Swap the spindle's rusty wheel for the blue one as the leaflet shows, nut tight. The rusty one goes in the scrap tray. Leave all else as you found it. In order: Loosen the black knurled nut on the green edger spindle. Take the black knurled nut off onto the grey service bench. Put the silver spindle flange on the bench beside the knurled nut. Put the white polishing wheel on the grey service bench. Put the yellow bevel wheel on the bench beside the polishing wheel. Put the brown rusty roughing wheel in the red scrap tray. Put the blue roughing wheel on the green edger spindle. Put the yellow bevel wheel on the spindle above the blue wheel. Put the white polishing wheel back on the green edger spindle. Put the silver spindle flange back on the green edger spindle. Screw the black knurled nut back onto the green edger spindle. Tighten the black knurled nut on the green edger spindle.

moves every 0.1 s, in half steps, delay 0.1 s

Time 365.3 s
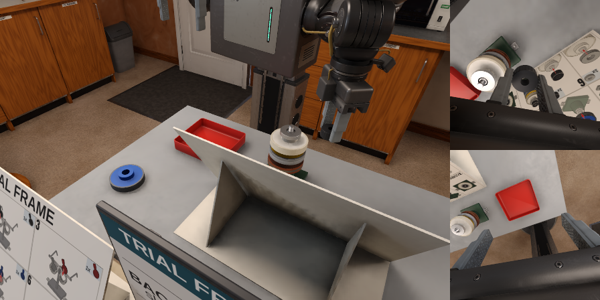C539 R475548423500600500424500566110e467476494 L556588370500600500509500400037e612501389

L524522477500536500500
L520528480497536499500
L517536481497536499500
L511540483500538500500
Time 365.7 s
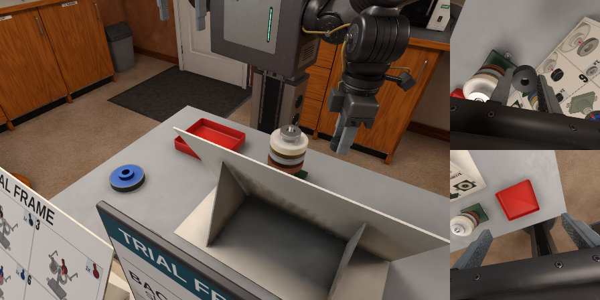C539 R475548424500600500424500566110e467476494 L560593366500600500483500401037e615504388

L509546488500538500500
L506552494500536500500
L503560497498534501500
L501570497500530500500e496540476
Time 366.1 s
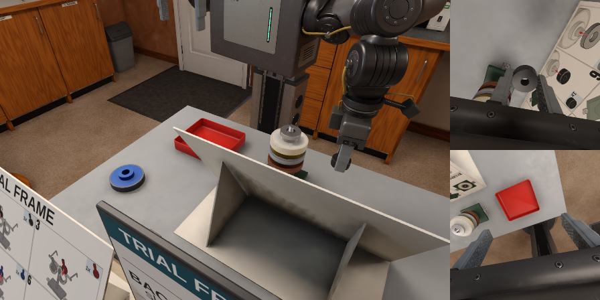C539 R475548424500600500424500566110e467476494 L562603363500600500458500409037e615508385

L500576500500520500500
L501576502500510500500
L501572502
L501566502
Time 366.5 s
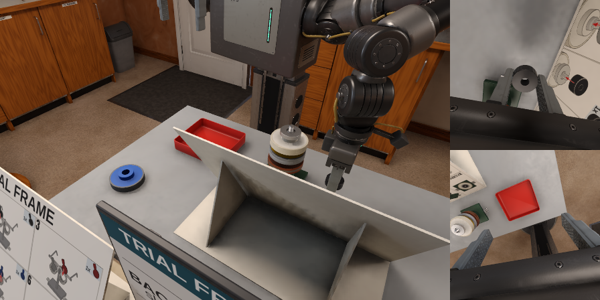C539 R475548423500600500424500566110e467477494 L562618363501600500447501415037e613516381

L501558502
L499552503
L498544501
L497536499
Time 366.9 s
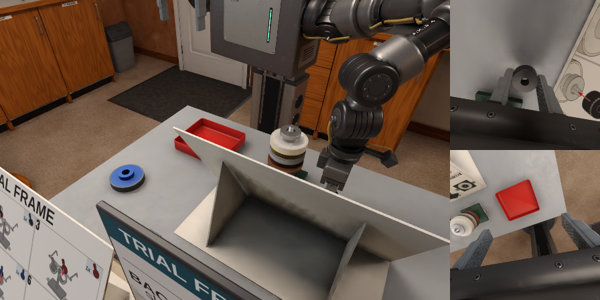C539 R475548424500600500424500566110e467477494 L562630363501600500447500415037e610522377

L498528501
L501522502
L501514502
hold
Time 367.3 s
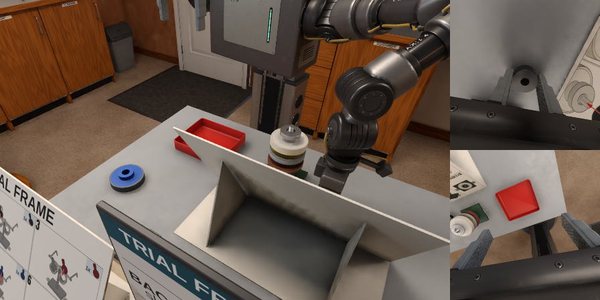C539 R475548424500600500424500566110e467477494 L562635363500600500447500415037e608526375

hold
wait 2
L500502500
L500504500
L500506500
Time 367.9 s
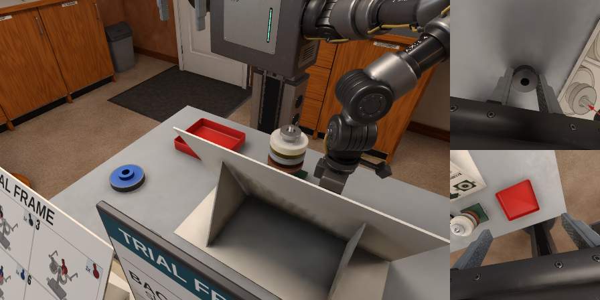C539 R475548424500600500424500566110e467477494 L562636363500600500447500415037e608526375

L501504502
L501502502
hold
hold
L500500500
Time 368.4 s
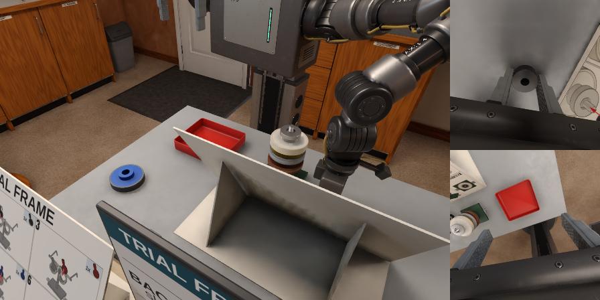C539 R475548424500600500424500566110e467477494 L562637363500600500447500415037e607527374

L500502500500500500518
hold
hold
hold
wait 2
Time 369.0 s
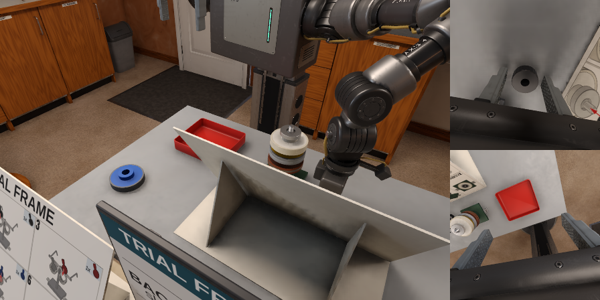C539 R475548424500600500424500566110e467477494 L562637363500600500447500415055e607527374

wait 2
L500490500
L500478500
L500462500
L501450502500500500511
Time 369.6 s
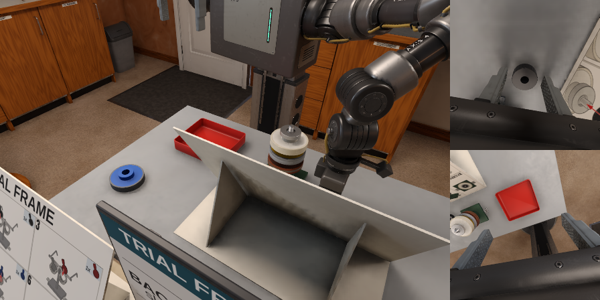C539 R475548423500600500424500566110e467477494 L562635363500600500447500415055e608526375

L500434500
L500424500
L500414500500506500500
L501414502500512500500e522462526
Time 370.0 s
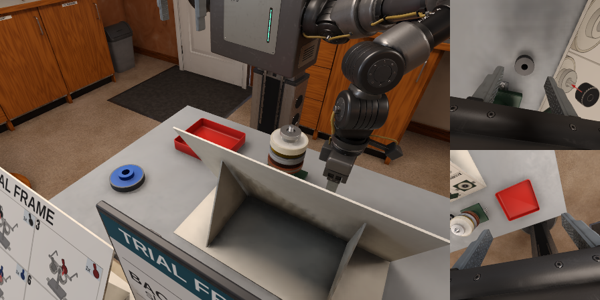C539 R475548424500600500424500566110e467477494 L562621363500600500447500415066e611519379

L500418500500524500500
L500428500500534500500
L500436500500538500500
L498444501499538498500
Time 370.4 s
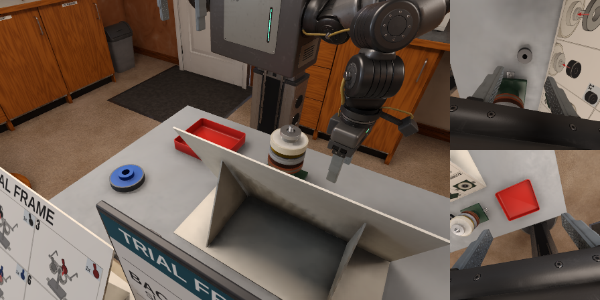C539 R475548424500600500424500566110e467477494 L562605363499600499433499426066e615512384

L495448504501540497500
L494452506502540499500
L489454510500540500500
L486458514500540500500
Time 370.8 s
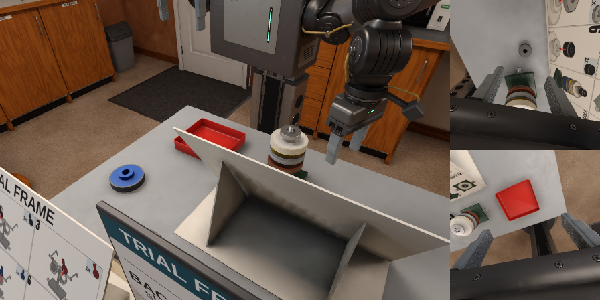C539 R475548424500600500424500566110e467477494 L562595364500600500415500447066e615505388

L484464521500540500500
L481470524500538500500
L476476528500538500500
L474482528500540500500
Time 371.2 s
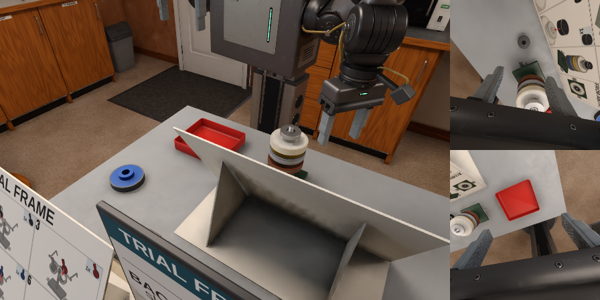C539 R475548424500600500424500566110e467477494 L558588368500600500404500472066e614500391

L471490532500540500500
L469496532500540500500
L470498534502540499500
L470498534502538499500
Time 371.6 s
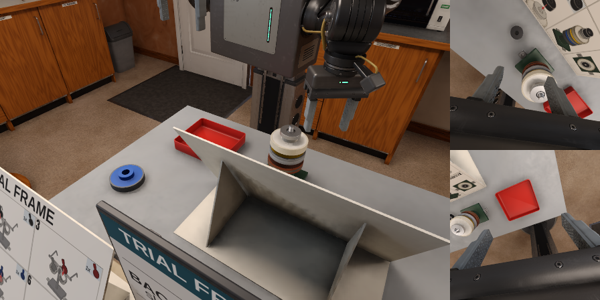C539 R475548424500600500424500566110e467477494 L552586374500600499400500500066e609496392

L468498535500538500500e478492497
L467498537501540502500
L465500540501540502500
L465506540500538500500
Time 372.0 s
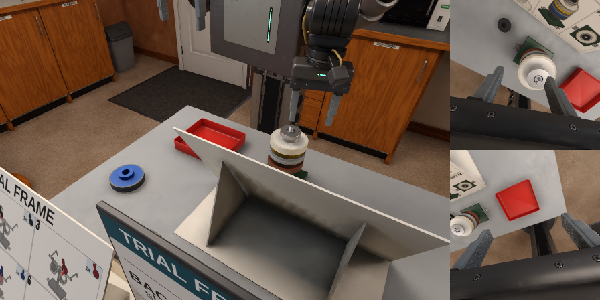C539 R475548424500600500424500566110e467476494 L546586381500600500404500527066e604494392

L469516537500534500500e468504488
L475524530500528500500e476520475
L485530518501522502500
L494532506501516502500
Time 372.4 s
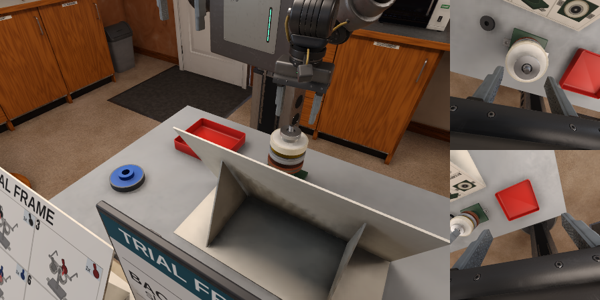C539 R475548424500600500424500566110e467477494 L540589388500600499412500548066e598494390

L498528501
L500520500502504499500
hold
L498502501500500500500
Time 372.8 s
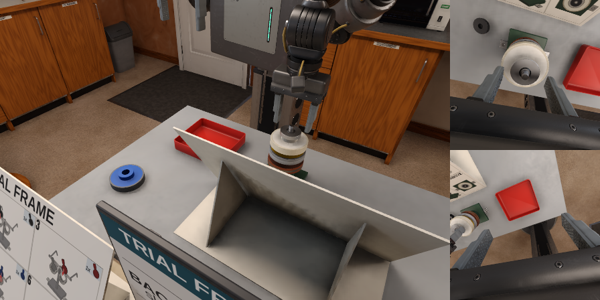C539 R475548424500600500424500566110e467476494 L540595388500600500415500553066e596497387

hold
hold
hold
L501504502
L501508502
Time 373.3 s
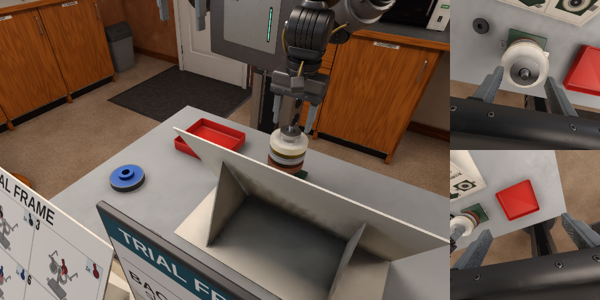C539 R475548424500600500424500566110e467476494 L539595388500600500415500552066e596497387

L501514502
L501518502
L503520501
L502518499
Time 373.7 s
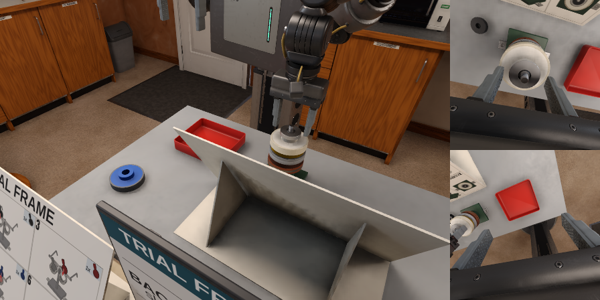C539 R475548424500600500424500566110e467476494 L540598389500600500415500552066e595498386

L500514500
L500510500
L500506500
hold
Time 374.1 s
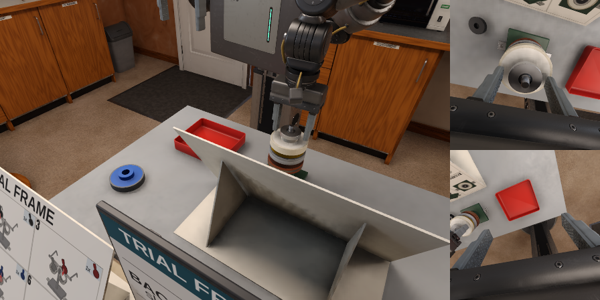C539 R475548424500600500424500566110e467476494 L540600389500600500415500552066e594500384

hold
L500500500500500500460
L500500500500500500460
L500500500500500500460
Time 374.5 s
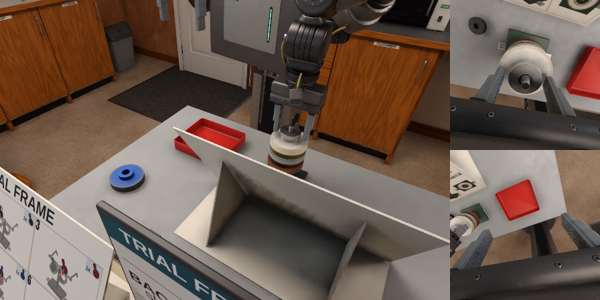C539 R475548424500600500424500566110e467476494 L540601389500600500415500552054e594500384

L501500502500500500460
L501500502500500500490
L500500500500500500490
L500500500500500500490
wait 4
L500492500
L500484500
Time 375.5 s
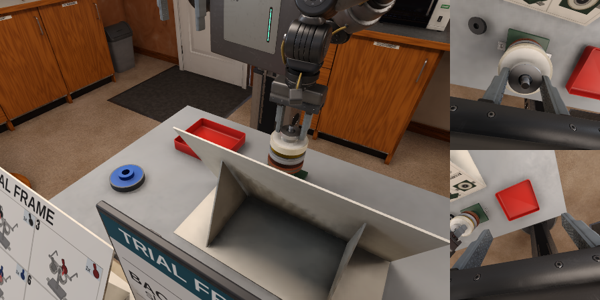C539 R475548424500600500424500566110e467476494 L540601389500600500415500552049e594500384

L500472500
L502462499
L504452499500504500500
L508446497500510500500
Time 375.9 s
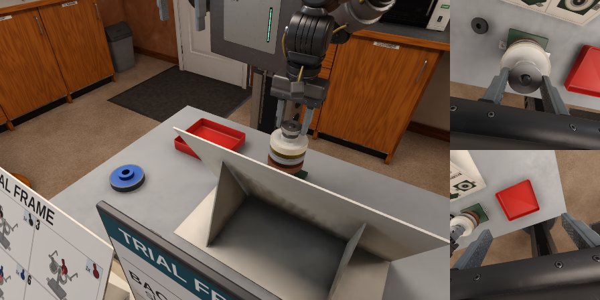C539 R475548423500600500424500566110e467476494 L540596388500600500415500552049e596498386

L523454481500520500500
L542468464500530500500e551508512
L553488451499536498500e556522501
L555502451499538498500e548526498
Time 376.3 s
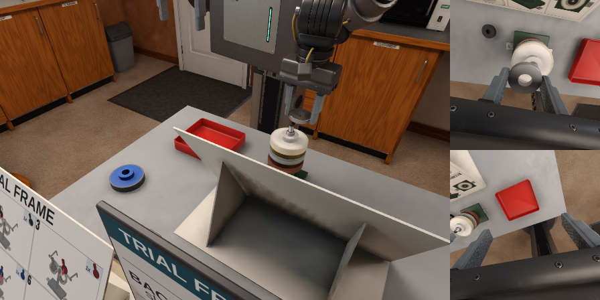C539 R475548424500600500424500566110e467476494 L544587385499600500422499563049e604496390

L551508452499540498500e542522498
L546508456500540500500
L543508459500540500500
L542508462500540500500
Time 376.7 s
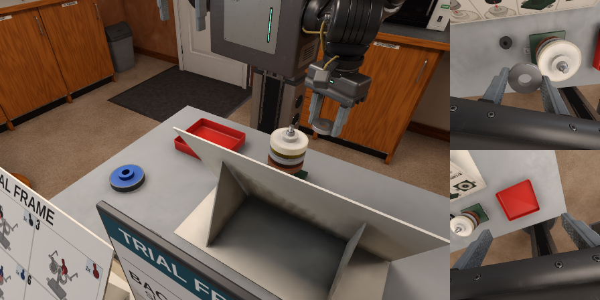C539 R475548423500600500424500566110e467476494 L555588375500600501442499581049e613501390

L543506461497538499500e524508508
L542506464497540499500e519498512
L540508464500540500500e518500508
L538510463500540500500
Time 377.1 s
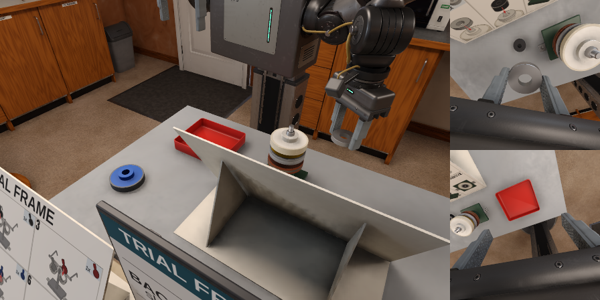C539 R475548423500600500424500566110e467477494 L563590368500600500466500594049e618503391

L540516462500538500500
L540522464497540499500
L539528467497540499500
L535534468500540500500
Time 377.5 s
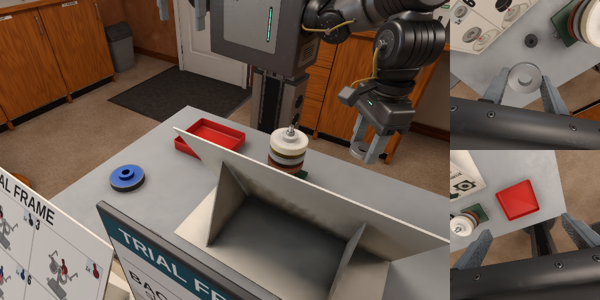C539 R475548424500600500424500566110e467476494 L571593360500600500493499600049e622505391

L530544472500538500500
L527554475500540500500
L522566479500540500500
L520574484500538500500
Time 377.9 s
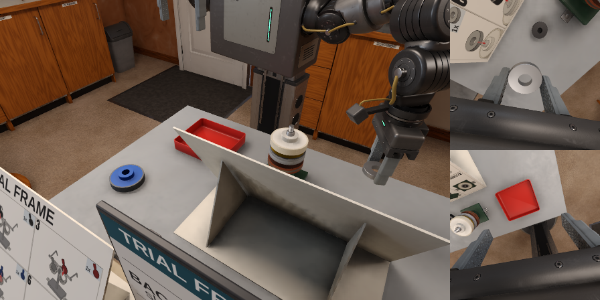C539 R475548424500600500424500566110e467476494 L578603354500600501524500597049e624512388

L514578491498530501500
L505574496498522501500
L500568500498512501500
L499560503
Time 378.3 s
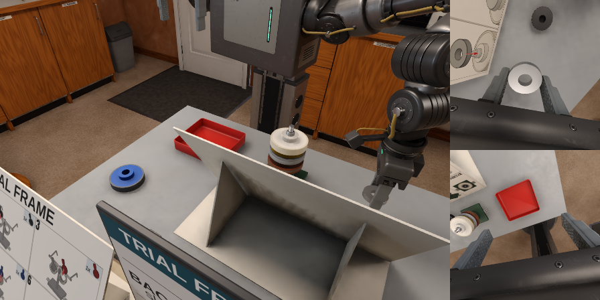C539 R475548423500600500424500566110e467476494 L581617352500600500541500591049e624518385

L499554503
L499550503500500500500
L500544500
L498538501
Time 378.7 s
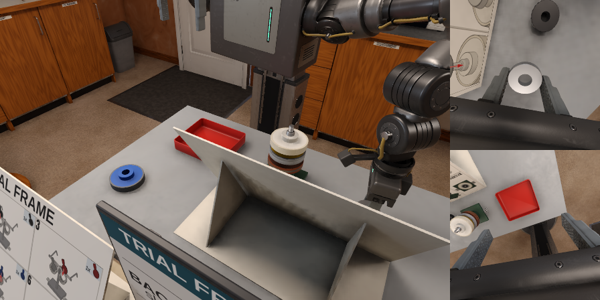C539 R475548424500600500424500566110e467476494 L581629352500600500543500590049e622524382

L497530499
L498524501
L498518501e498516494
L500512500
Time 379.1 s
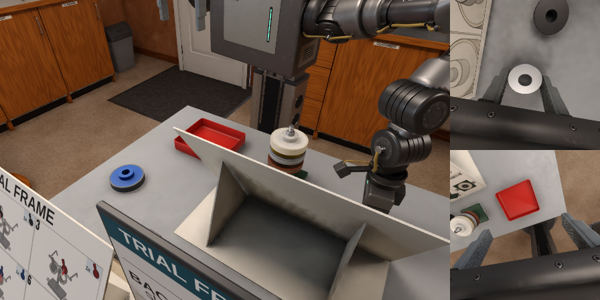C539 R475548423500600500424500566110e467476494 L580636352500600500543500590049e620527379

hold
L500500500
hold
hold
hold
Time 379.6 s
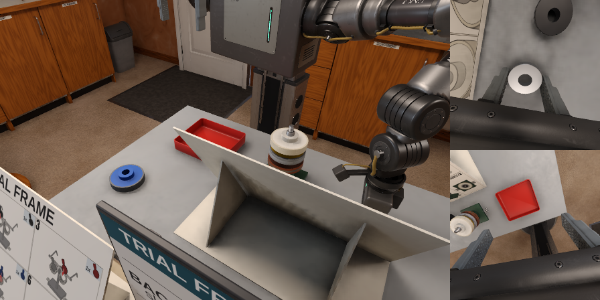C539 R475548424500600500424500566110e467476494 L580638352500600500543500590049e620529379

L500500500500500500517
hold
hold
hold
hold
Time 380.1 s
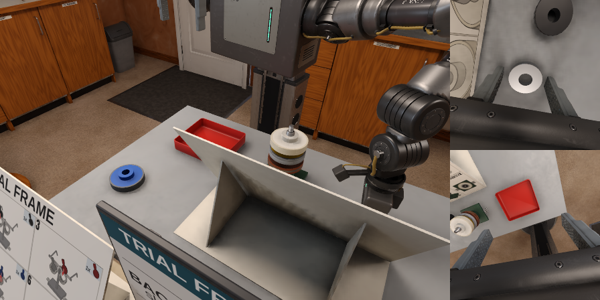C539 R475548424500600500424500566110e467476494 L580638352500600500543500590066e620529379

hold
L501488502
L499474503
L498460501
L498448501
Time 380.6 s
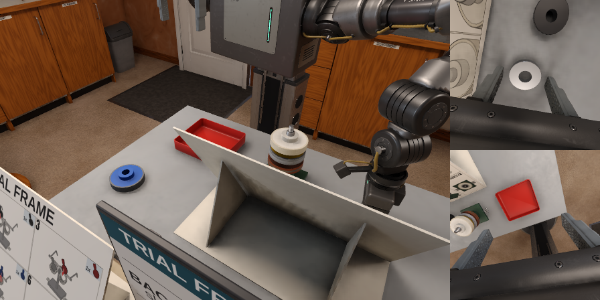C539 R475548423500600500424500566110e467476494 L580635352500600500543500590066e621528380

L498436501503500503500
L497426503505500509540
L489418510508500516540
L481414519510500522540
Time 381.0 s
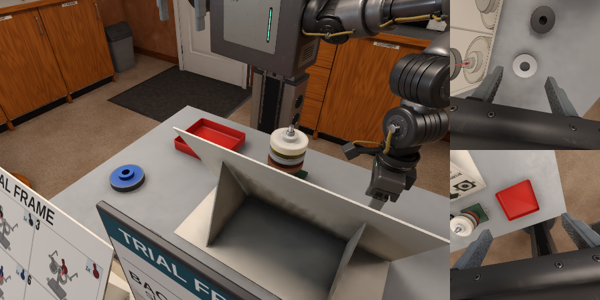C539 R475548423500600500424500566110e467476494 L580621352496600502543500590074e624522384

L474416528514500527528
L466422536516500528500e549512529
L457432545517500530500
L448440550518500532500
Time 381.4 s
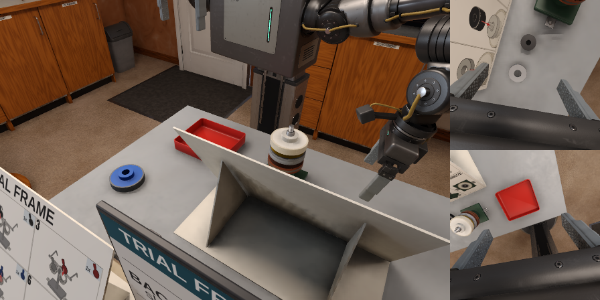C539 R475548424500600500424500566110e467476494 L574605358477597511543500590110e634521391

L442452557515500531500
L439460562515500531500
L436468565514500527500
L437470567513500525500
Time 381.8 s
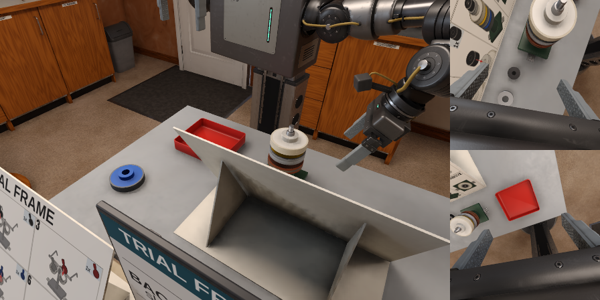C539 R475548424500600500424500566110e467477494 L562596369458588520543500590110e642529394

L439480566510500517500
L439490562506500511500
L444508552
L449522542
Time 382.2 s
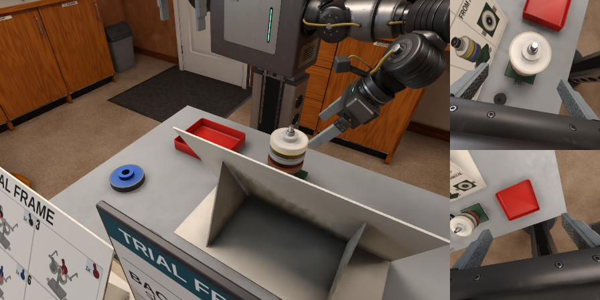C539 R475548423500600500424500566110e467477494 L550592382449582524543500590110e644535394

L461534527
L470538517501500502500
L476536511
L480532509
